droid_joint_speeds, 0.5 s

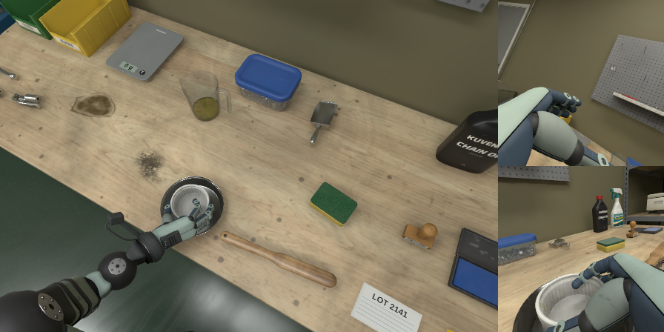R joints 144 -16 22 129 72 -1 140, 478 -293 59, 79 -32 -52, -28 -95 15, 64, tips 13 -6 104, 17 54 103, 3 87 106, -11 84 104. L joints 135 68 89 134 29 19 22, 434 81 338, 28 -96 -10, -92 -24 -30, 81, tips 13 10 103, 18 -89 104, 3 -89 105, -11 -90 102. Torso joints 615. Camera 196 -383 732, 44 -9 -89, -28 -96 -4

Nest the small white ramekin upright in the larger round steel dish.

[-0.02, -0.01, -0.01, -0.01, 0.00, 0.01, 0.01, 0.39, 0.000, 0.000, 0.000, 0.000, 0.000, 0.000, 0.000, 0.000, 0.000, 0.000, 0.000, 0.000, 0.00, -0.01, 0.00, -0.01, 0.00, 0.00, 0.00, 0.00, 0.000, 0.000, 0.000, 0.000, 0.000, 0.000, 0.000, 0.000, 0.000, 0.000, 0.000, 0.000, 0.000]
